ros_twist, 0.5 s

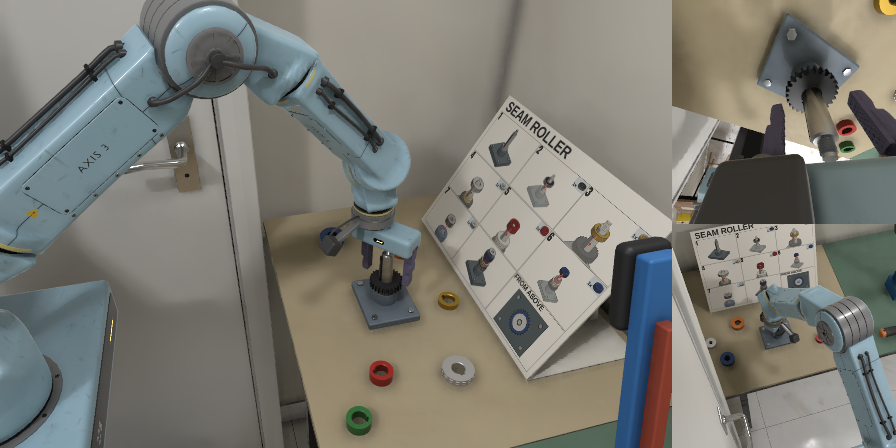R 607 145 81, 0 0 -100, 66 -75 0, 64. Base. Camera 384 -504 668, 20 78 -60, 97 -24 0

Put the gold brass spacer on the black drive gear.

twist: {linear: {x: -0.002, y: -0.002, z: 0.055}, angular: {x: 0.00, y: 0.00, z: 0.00}}
gripper: {position: 0.064}
cmd_vel: {linear: {x: 0.000, y: 0.000}, angular: {z: 0.000}}
